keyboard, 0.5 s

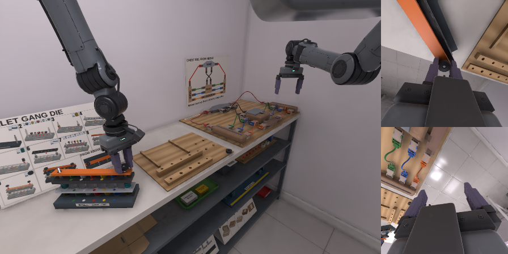R 501 232 962, 0 100 0, 100 0 -8, 94. L -225 355 501, 0 100 0, 62 0 78, 30. Base. Camera 490, -1 40 92, 100 2 0

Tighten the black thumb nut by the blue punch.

L> e10 x7
